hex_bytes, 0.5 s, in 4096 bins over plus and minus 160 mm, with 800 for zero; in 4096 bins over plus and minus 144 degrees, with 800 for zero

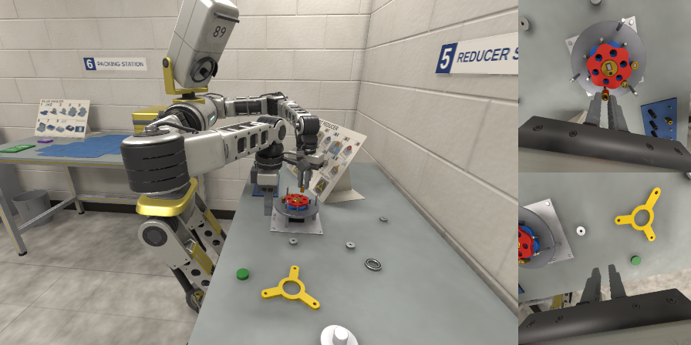R 27 338 574, 0 100 0, -11 0 -99, 16. L 157 368 791, 0 100 0, -82 0 58, 13. Base. Camera 485, 0 38 93, 100 -1 0

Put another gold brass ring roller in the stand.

800800800800800800DB27F97F2856800800800F26800800800
